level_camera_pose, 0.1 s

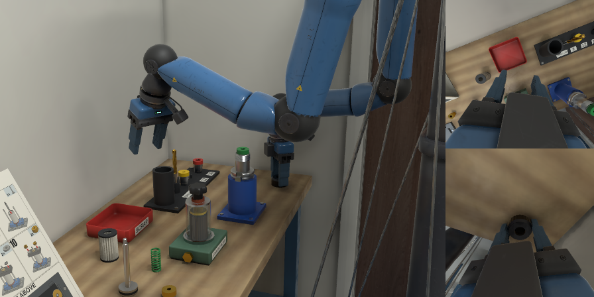R 167 624 1596, 1 100 0, -28 1 96, 49. L -186 417 1292, -23 93 28, 78 0 62, 54. Camera 645, 0 31 95, 100 1 0
R542656649501600500472501596049 L453604573477593528578500562054

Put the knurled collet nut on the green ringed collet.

R542651649501600500470501595039
